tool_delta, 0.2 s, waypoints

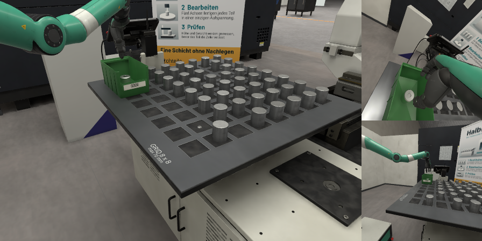R -281 261 1151, 1 100 4, -26 -3 97, 72, tips 22 12 153, 30 104 155, 5 104 155. Camera 439, -1 48 88, 100 2 0

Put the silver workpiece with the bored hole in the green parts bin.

R500500487501500500501t500500500i500500500
